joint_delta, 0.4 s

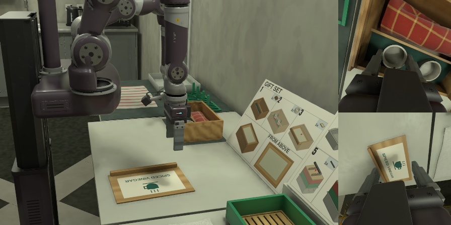R joints 4 15 42 121 4 1 -8, 300 -204 1010, 0 0 -100, 0 -100 0, 85. L joints 12 57 16 104 1 -14 0, 452 272 906, 26 6 -96, 22 -97 0, 61. Torso joints 871. Base. Camera 29 -1201 1486, 23 91 -35, 97 -24 2

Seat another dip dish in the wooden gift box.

R439502552465507482541488 L502503500498498499501511 B500500500
